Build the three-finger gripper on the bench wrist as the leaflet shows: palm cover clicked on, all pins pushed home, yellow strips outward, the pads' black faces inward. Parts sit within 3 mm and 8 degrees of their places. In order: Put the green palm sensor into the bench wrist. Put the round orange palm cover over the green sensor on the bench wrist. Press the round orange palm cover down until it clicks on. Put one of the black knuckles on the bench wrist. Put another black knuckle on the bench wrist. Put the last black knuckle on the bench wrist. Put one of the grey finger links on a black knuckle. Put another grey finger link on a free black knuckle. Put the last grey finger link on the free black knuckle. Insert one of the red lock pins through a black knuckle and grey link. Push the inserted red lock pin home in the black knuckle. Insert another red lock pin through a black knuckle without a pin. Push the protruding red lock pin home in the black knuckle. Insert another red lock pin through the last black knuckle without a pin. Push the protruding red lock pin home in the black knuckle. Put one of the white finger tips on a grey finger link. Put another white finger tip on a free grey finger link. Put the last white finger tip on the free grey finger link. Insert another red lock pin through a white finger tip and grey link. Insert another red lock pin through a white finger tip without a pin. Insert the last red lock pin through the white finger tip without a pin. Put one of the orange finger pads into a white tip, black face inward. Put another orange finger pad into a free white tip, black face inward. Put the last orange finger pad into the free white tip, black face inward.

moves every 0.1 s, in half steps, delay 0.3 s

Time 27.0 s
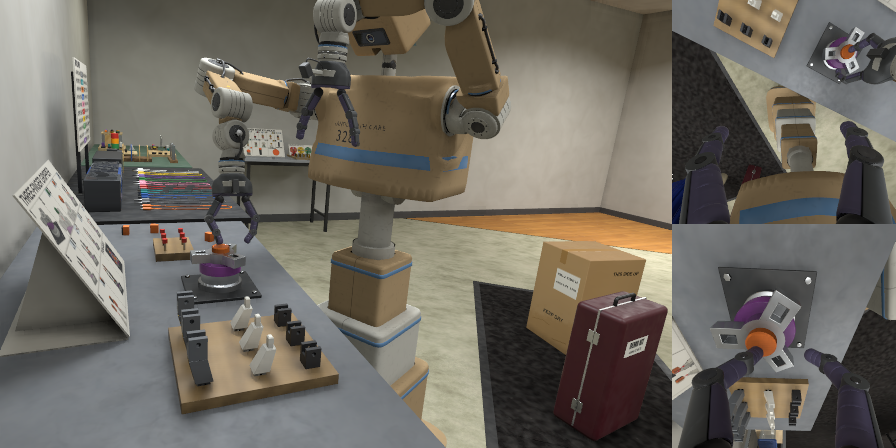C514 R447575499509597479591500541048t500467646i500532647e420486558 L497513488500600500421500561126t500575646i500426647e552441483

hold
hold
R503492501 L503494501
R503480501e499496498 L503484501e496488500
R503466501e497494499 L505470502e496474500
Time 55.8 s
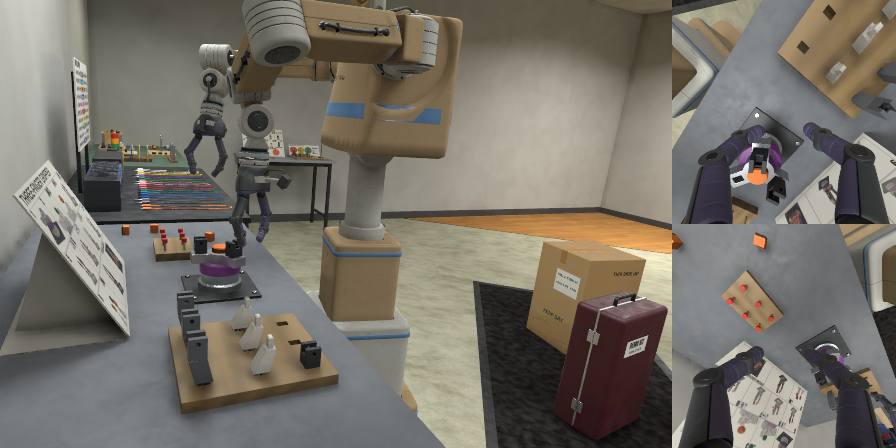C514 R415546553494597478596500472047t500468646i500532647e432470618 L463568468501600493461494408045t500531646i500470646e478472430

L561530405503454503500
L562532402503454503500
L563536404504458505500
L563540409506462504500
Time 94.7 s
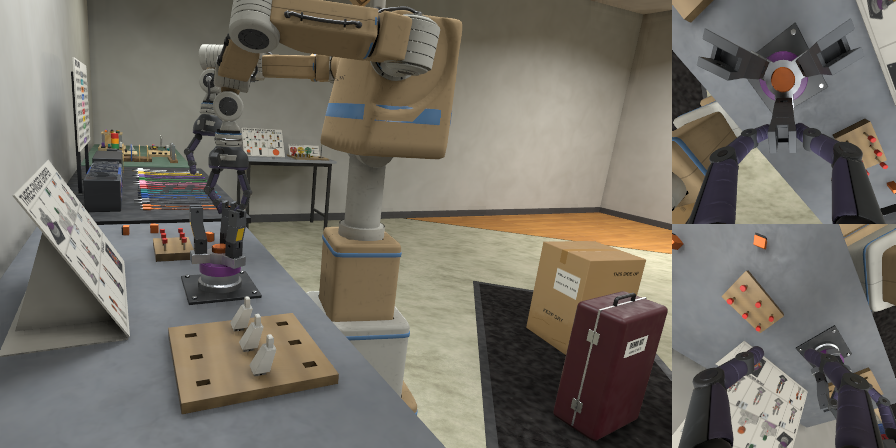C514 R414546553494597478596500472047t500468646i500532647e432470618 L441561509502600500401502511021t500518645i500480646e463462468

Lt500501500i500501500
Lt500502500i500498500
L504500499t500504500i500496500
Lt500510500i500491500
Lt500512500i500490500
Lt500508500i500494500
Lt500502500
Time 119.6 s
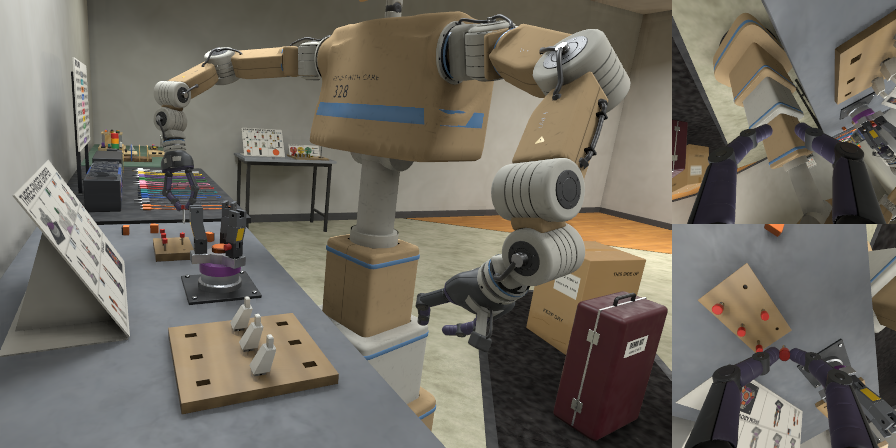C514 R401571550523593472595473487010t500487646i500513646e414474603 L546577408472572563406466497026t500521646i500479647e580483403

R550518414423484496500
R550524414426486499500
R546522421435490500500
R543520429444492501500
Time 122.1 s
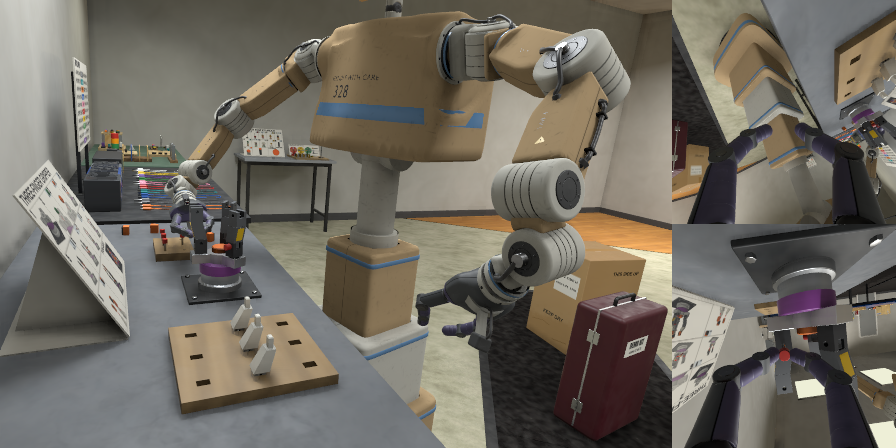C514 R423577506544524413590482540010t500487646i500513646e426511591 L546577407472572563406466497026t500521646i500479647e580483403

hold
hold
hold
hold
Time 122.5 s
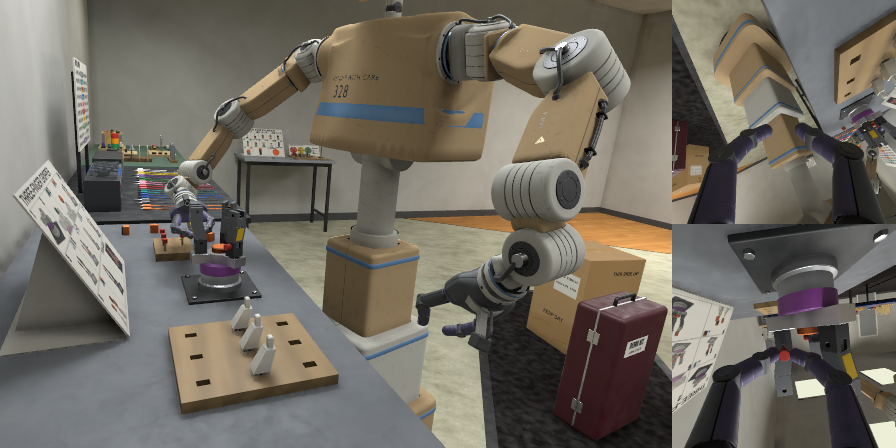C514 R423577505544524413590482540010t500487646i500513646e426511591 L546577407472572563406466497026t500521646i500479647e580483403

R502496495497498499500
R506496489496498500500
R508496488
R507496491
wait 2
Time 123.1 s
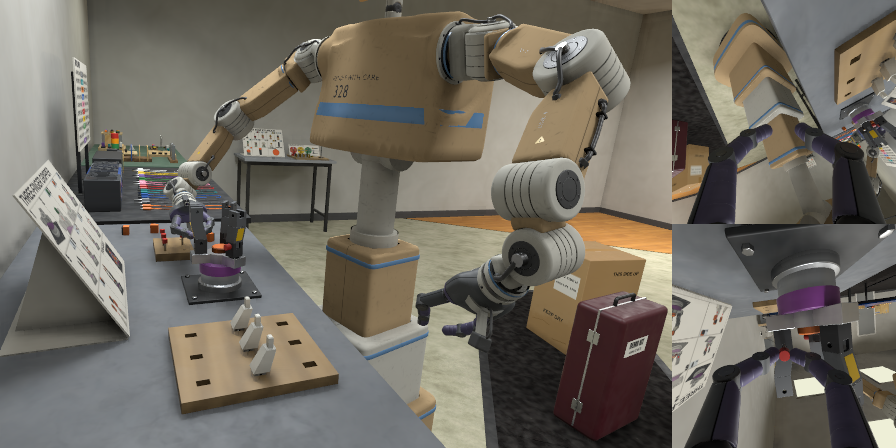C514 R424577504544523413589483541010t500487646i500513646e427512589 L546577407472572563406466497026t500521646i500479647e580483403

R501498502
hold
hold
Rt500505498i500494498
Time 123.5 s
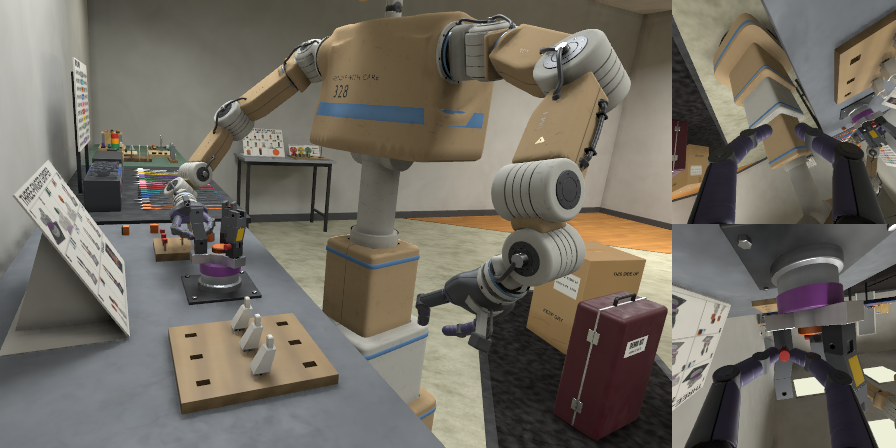C514 R424577502544523413589483541010t500487646i500513646e427512588 L546577407472572563406466497026t500521646i500479647e580483403

Rt500502499i500498499
R500498504t500499500i500501500
Rt500497500i500503500
Rt500495500i500505500
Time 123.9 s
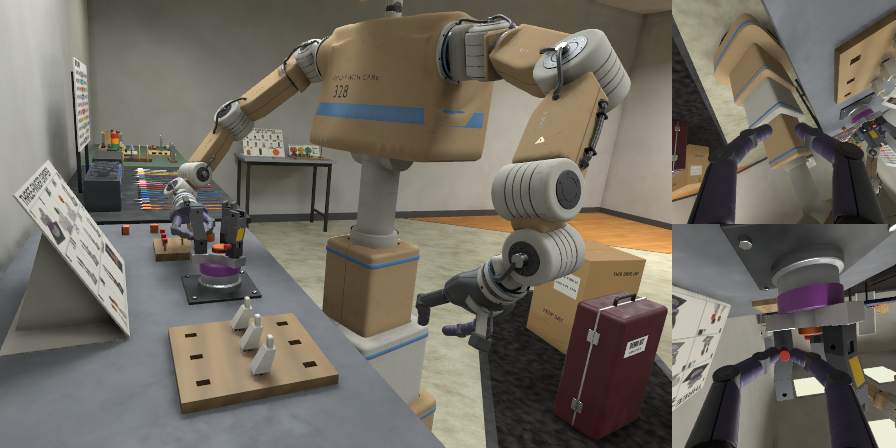C514 R424577502544523413589483541010t500487646i500514647e427513588 L546577407472572563406466497026t500521646i500479647e580483403

Rt500492500i500507500
Rt500494500i500504500
Rt500497500
R501496504
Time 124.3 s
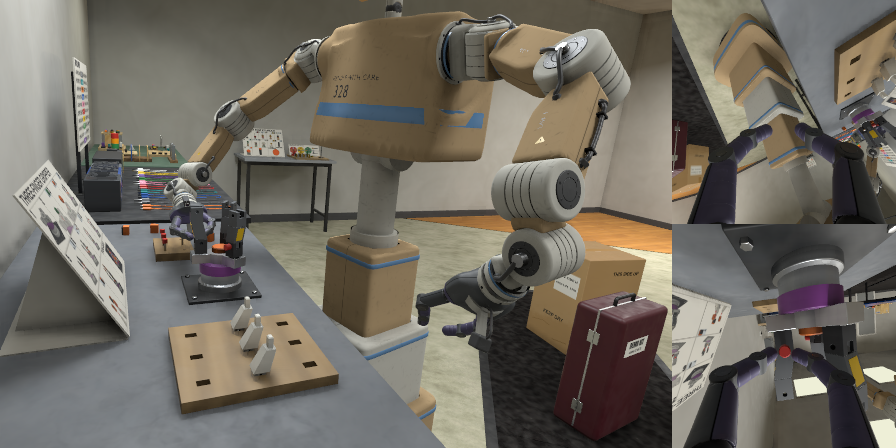C514 R424577502544523413589483541018t500483646i500518647e427513588 L546577407472572563406466497026t500521646i500479647e580483403

R497496510
R492498518
R486500519
R482500514
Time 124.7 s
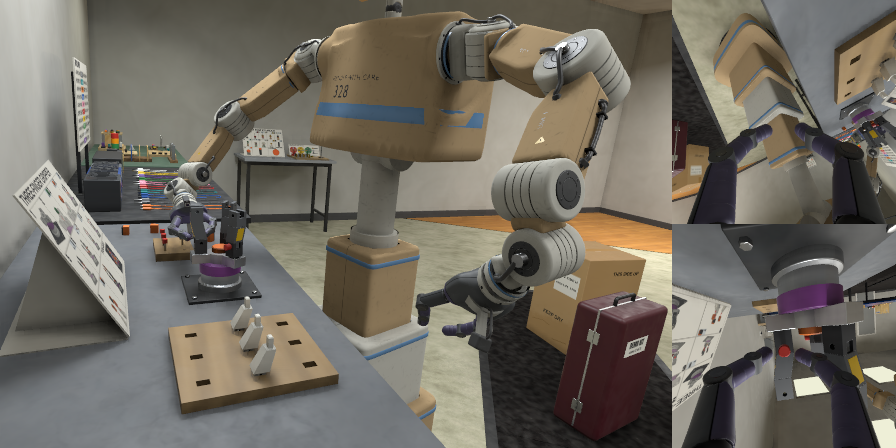C514 R424577503544523413589483541025t500479646i500521647e427513588 L546577407472572563406466497026t500521646i500479647e580483403

R480502504
R482504492
R491502488
R503498486
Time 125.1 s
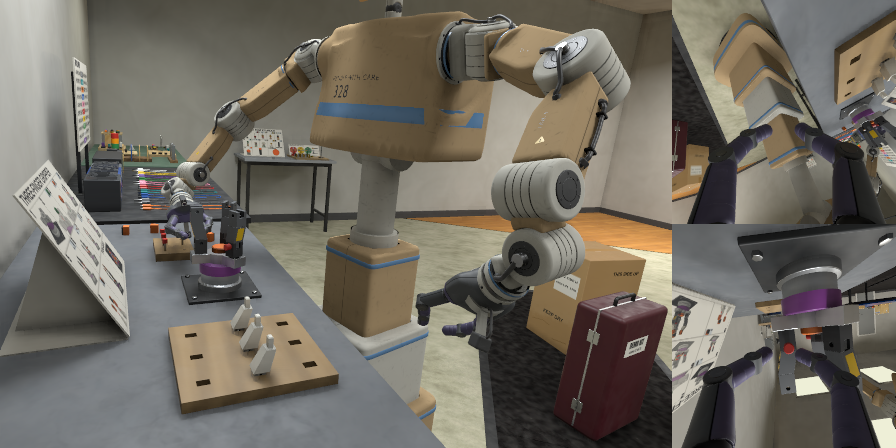C514 R421578505544523413589483541025t500479646i500521647e427513588 L546577407472572563406466497026t500521646i500479647e580483403

R507496486
R508496488
R509498486
R510498483
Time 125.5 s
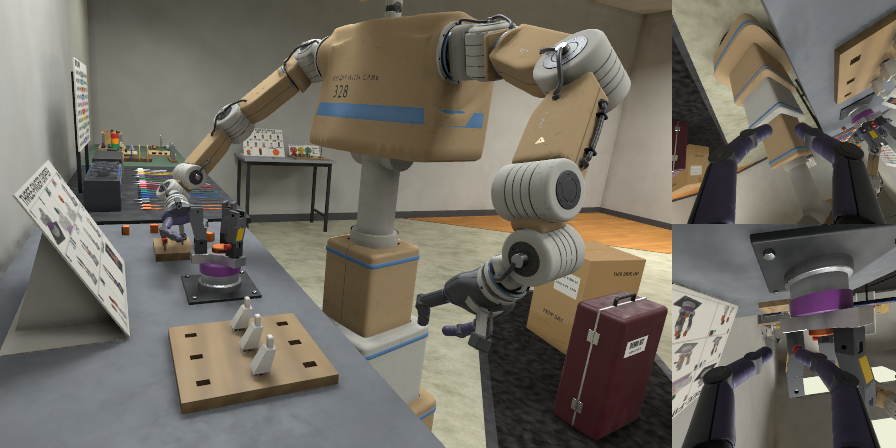C514 R419579502544523413589483541025t500479646i500520647e428514583 L546577407472572563406466497026t500521646i500479647e580483403

R510496487
R508496493
hold
R502498499
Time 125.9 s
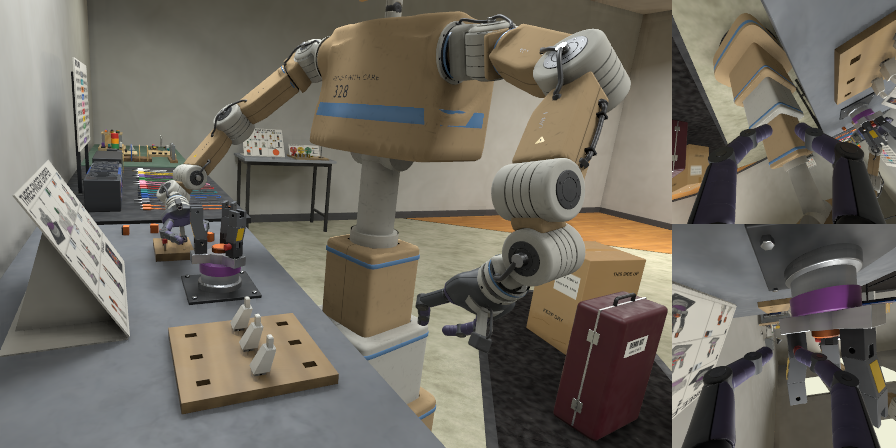C514 R421579498544523413589483541025t500479646i500520647e428515581 L546577407472572563406466497026t500521646i500479647e580483403

R500498504
R496496512i500501501
R492496518
R493498520
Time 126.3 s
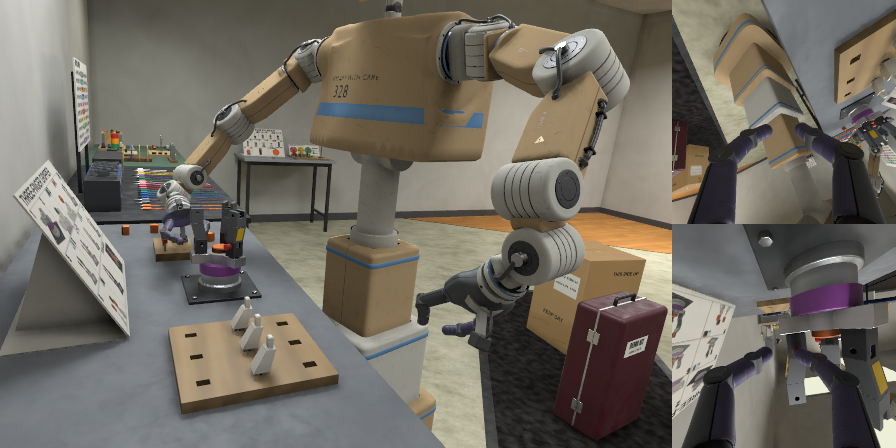C514 R421579498545522413589483542025t500479646i500520646e428515581 L545577408472572563406466497026t500521646i500479647e580483403

R497498514
R500496506
hold
hold
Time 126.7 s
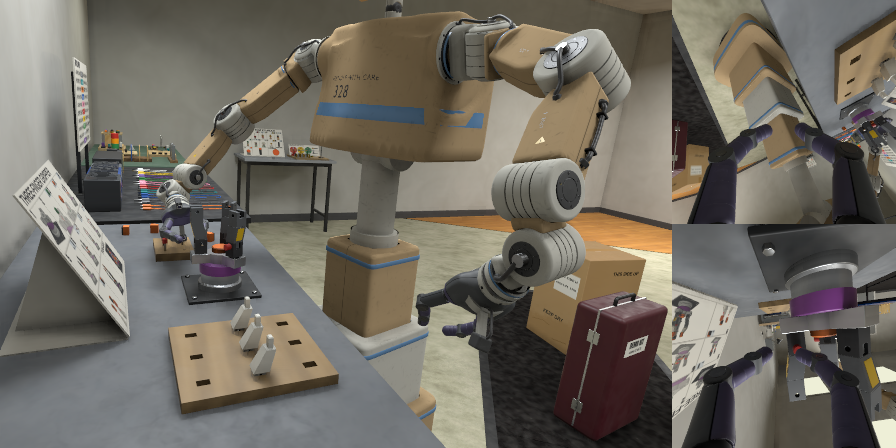C514 R420579501544523413589483541026t500478646i500521647e428515582 L546577407472572563406466497026t500521646i500479647e580483403

R502492510503506490500
R502488521508516477500
R499484535513526463500
R496484545517534450500
R493486548518536443500
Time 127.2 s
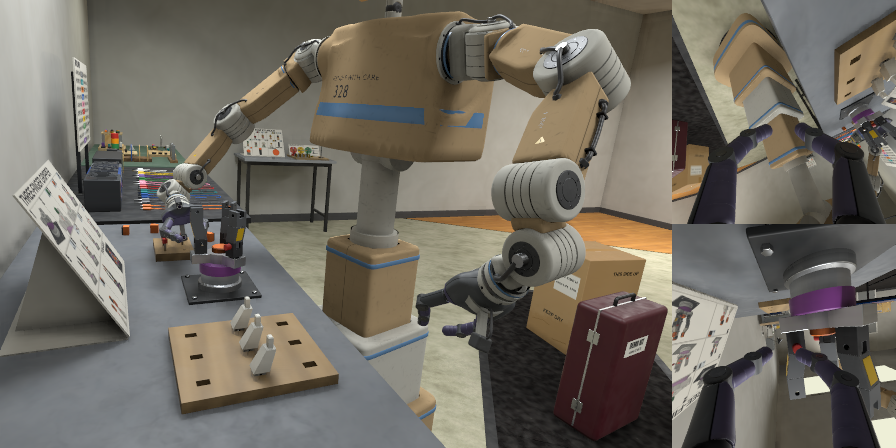C514 R420578502543522413590480540026t500478646i500521647e428514584 L546577407472572563406466497026t500521646i500479647e580483403

R492486544516534442500
R489488543514534438500
R488490541514534438500e520496550
R486492540512532437500
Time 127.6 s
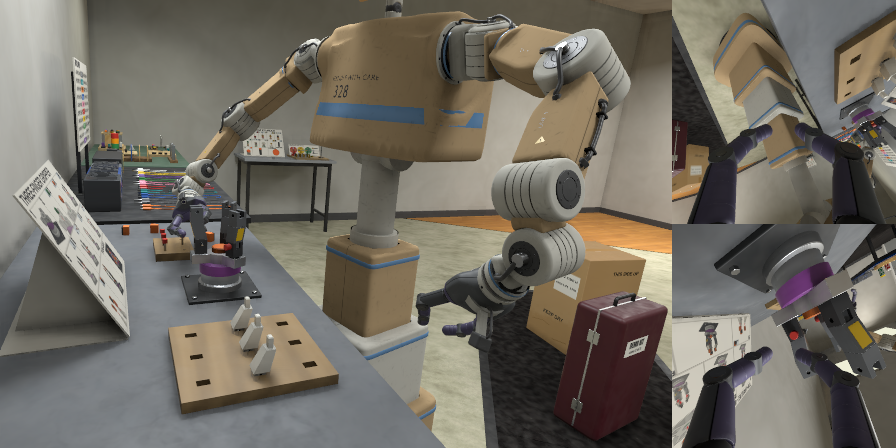C514 R419575510530521407583446514026t500478646i500521647e430513601 L546577408472572563406466497026t500521646i500479647e580483403

R485492543509532436500
R485494543509530436500
R483494543508530434500
R483498543508528434500
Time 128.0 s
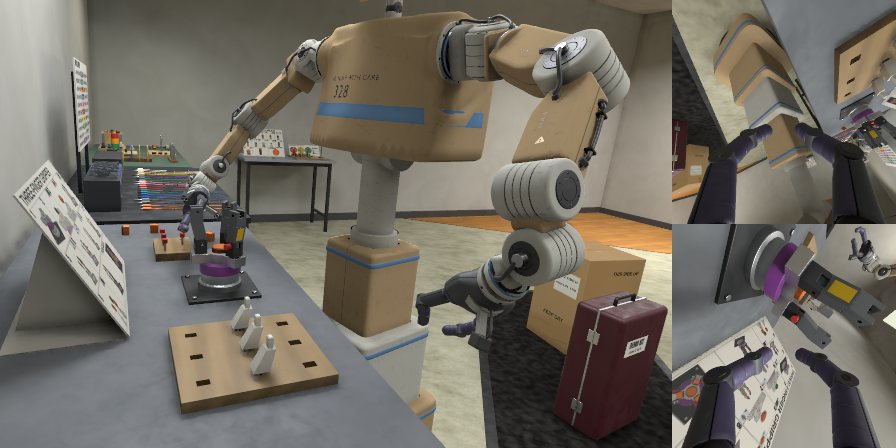C514 R416573519515521403550414489026t500478646i500521647e435512613 L546577407472572563406466497026t500521646i500479647e580483403

R483500543508528432500
R482500542507526435500
R482500542507526435500
R481504544507526435500
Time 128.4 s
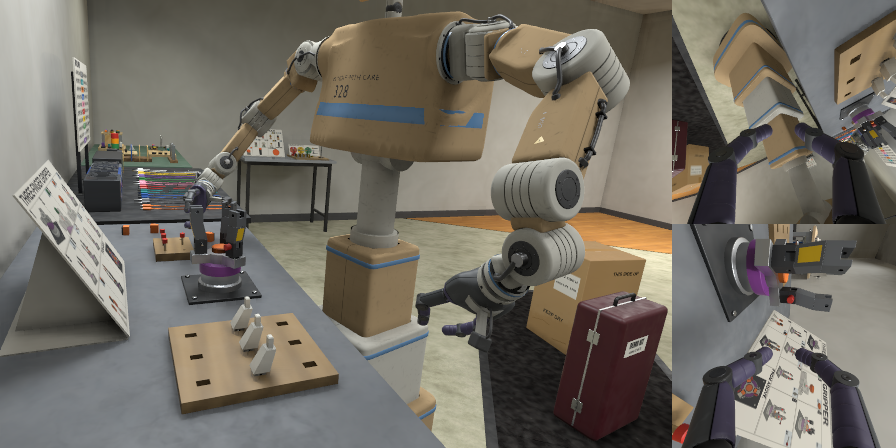C514 R412573528504523403499403477026t500478646i500521647e440510621 L546577407472572563406466497026t500521646i500479647e580483403

R482508546508524432500
R481512549508524434500
R478514552508524434500
R476520553510524434500
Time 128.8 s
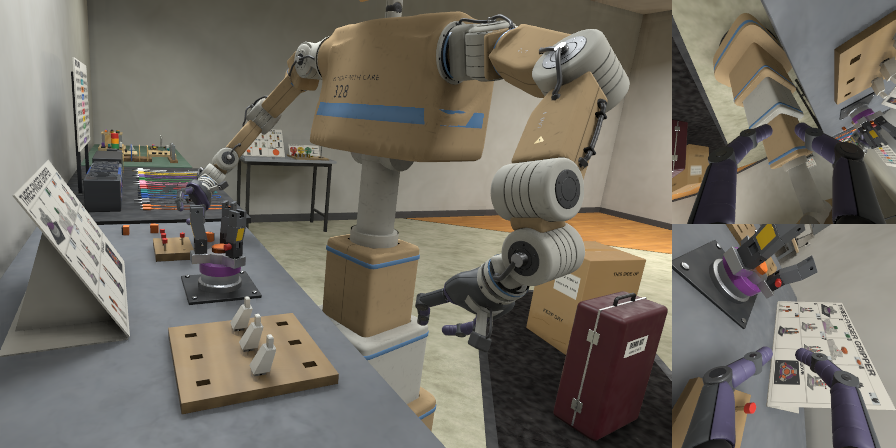C514 R407573537497528404448418477026t500478646i500521647e443508626 L545577407472572563406466497026t500521646i500479647e580483403

R477526550513522435500
R479534549514522438500
R485538545514520447500
R493534531511514461500
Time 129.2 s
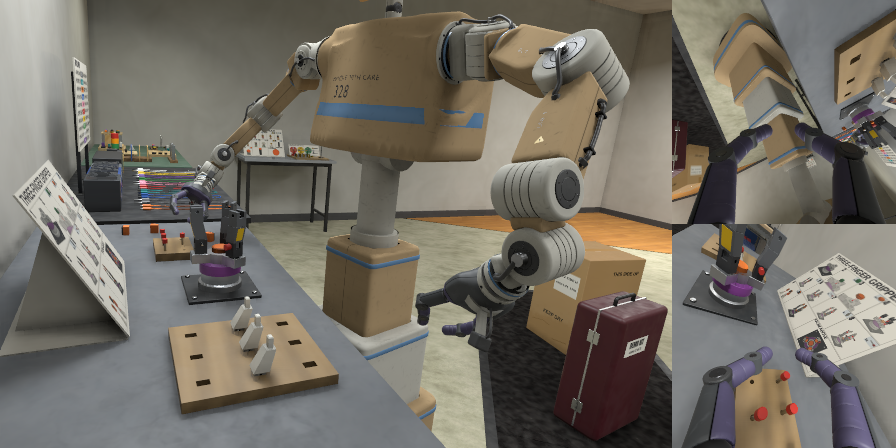C514 R402577548496536407412455486026t500478646i500521647e443507628 L545577408472572563406466497026t500521646i500479647e580483403

R498526516509510475500
R500512506506504489500
hold
R503498501500500500500
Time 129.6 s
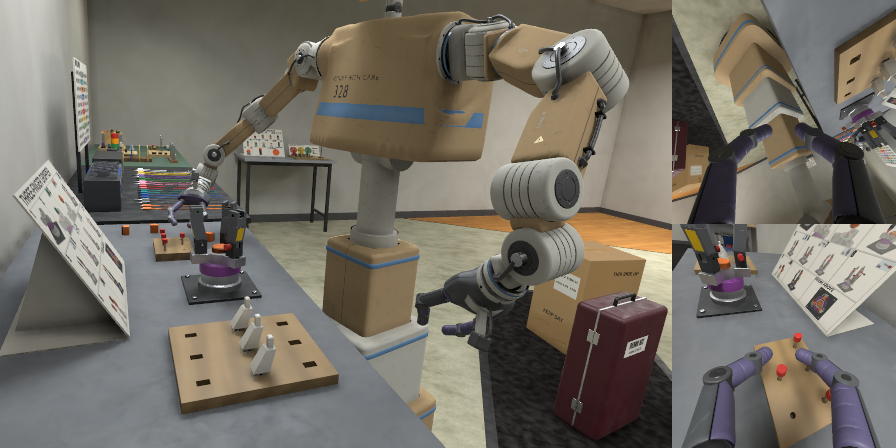C514 R398585557499545411400494498026t500478646i500521647e440508623 L545577408472572563406466497026t500521646i500479647e580483403

hold
hold
R500508500
R500518500498500501500
R502520499
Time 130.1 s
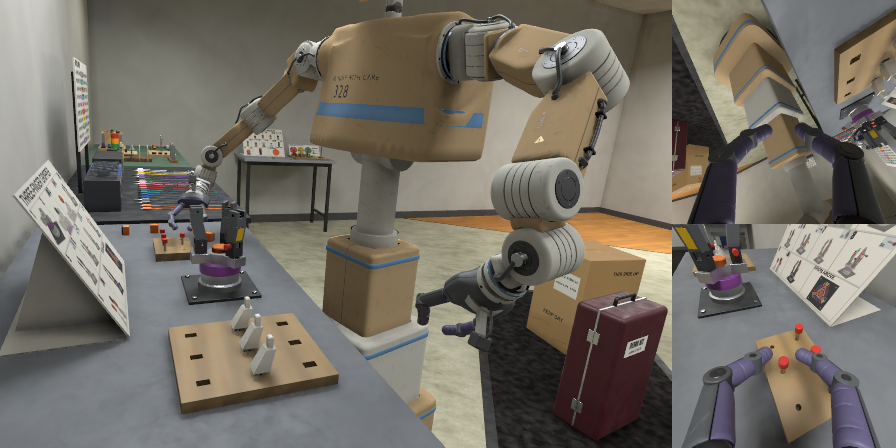C514 R398587558500547412400500500026t500478646i500521647e439509622 L545577408472572563406466497026t500521646i500479647e580483403

R503516501
R503508501
hold
hold
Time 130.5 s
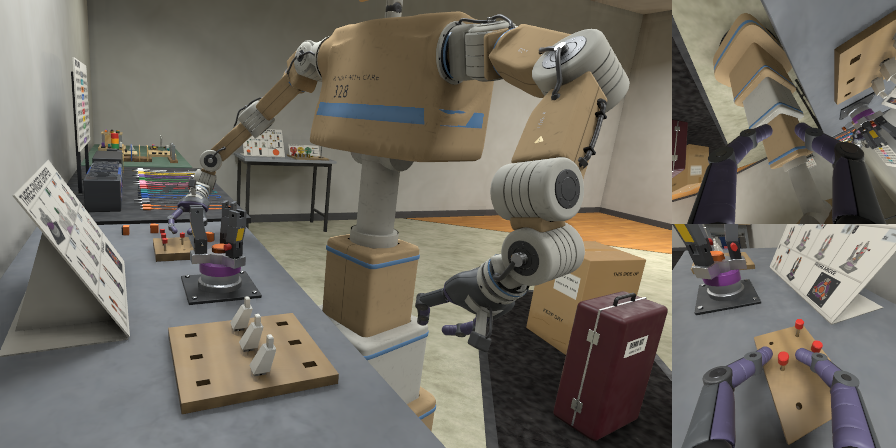C514 R398591557500546411400500500026t500478646i500521647e438512618 L545577407472572563406466497026t500521646i500479647e580483403

hold
R501498502t500505500i500494500
hold
Rt500505500i500494500
Rt500505500i500494500
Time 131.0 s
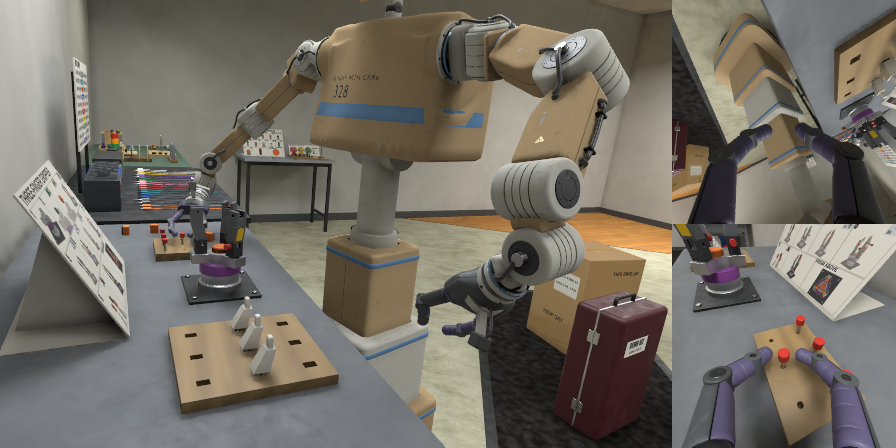C514 R398592557500546411400500500026t500479646i500521647e438512616 L545577408472572563406466497026t500521646i500479647e580483403

Rt500505500i500494500
Rt500505500i500494499
Rt500503499i500495498
R503496501t500505497i500490495
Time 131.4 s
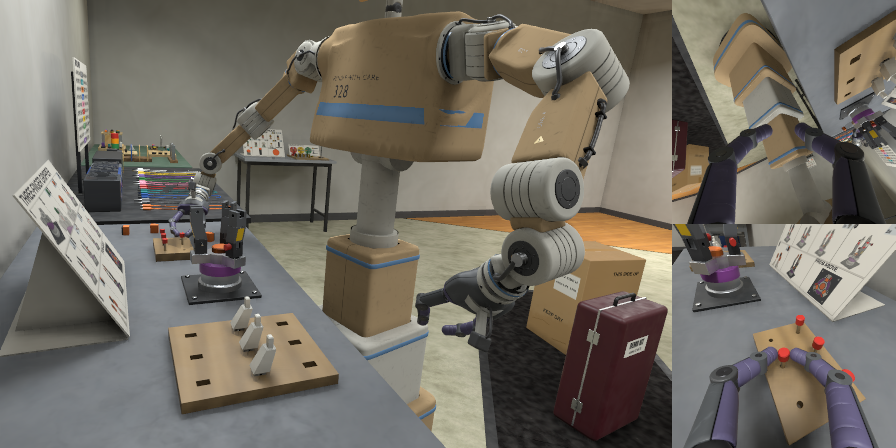C514 R398592557500546411400500500012t500485646i500514647e438512616 L545577408472572563406466497026t500521646i500479647e580483403

R502484499
R502468499498498501500t500508497i500489496
R503454501495498504500i500491497
R510446498494498511500
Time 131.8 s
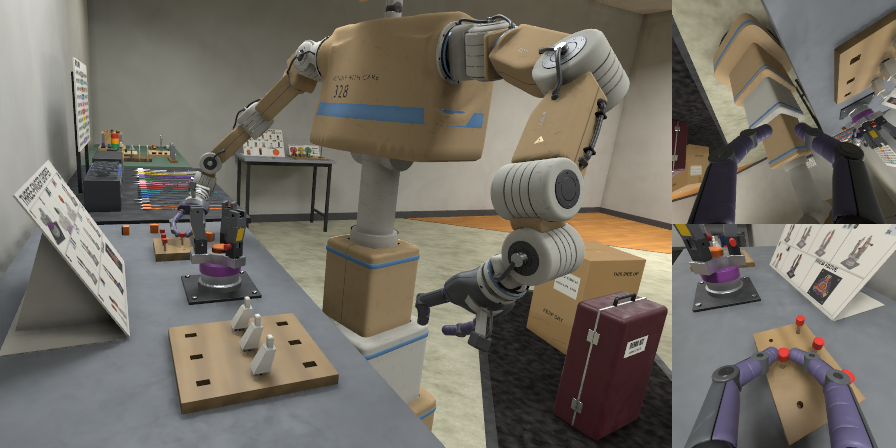C514 R398592557500546411400500500010t500486646i500512647e438512616 L545577408472572563406466497026t500521646i500479647e580483403

R536444482488494529500e537476561
R566448465480490547500
R591466458475490557500
R603486457476492565500
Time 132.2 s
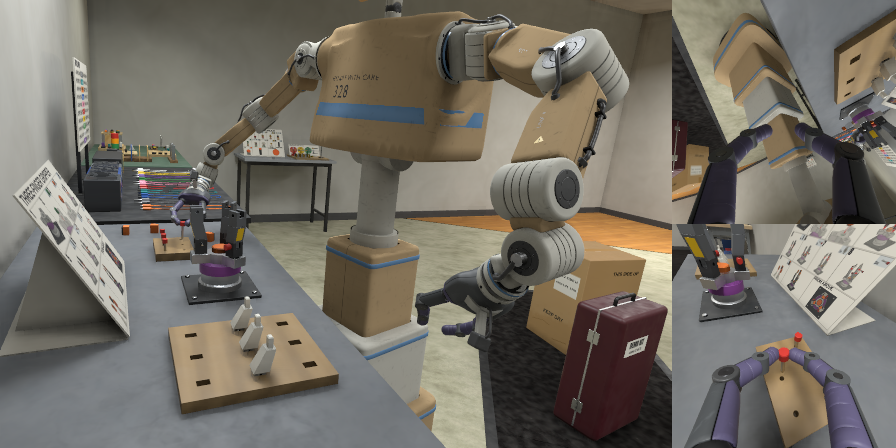C514 R399582556498544410400492498009t500487646i500513647e441508625 L545577408472572563406466497026t500521646i500479647e580483403

R604496459480494568500
R602502460482496569500
R602508460487500570500
R600512458492506568500
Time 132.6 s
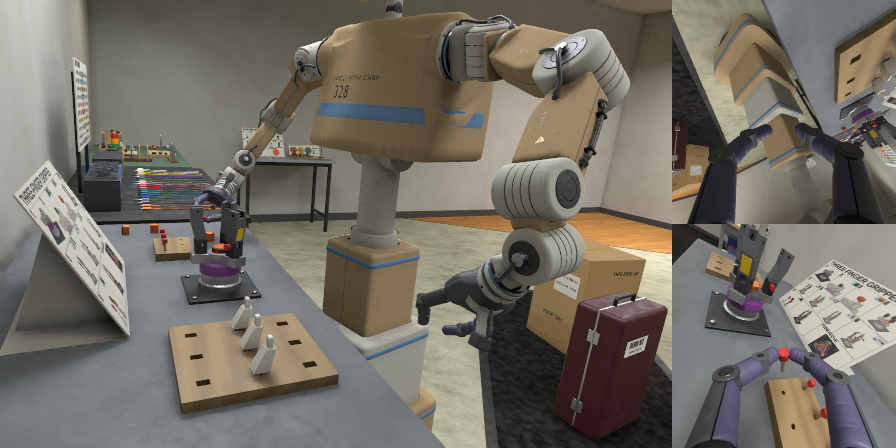C514 R419576547490527404414450495009t500487646i500513647e453508634 L546577408472572563406466497026t500521646i500479647e580483403

R599512457500510566500
R596510454510512563500
R595508445520516557500
R585504438527520547500
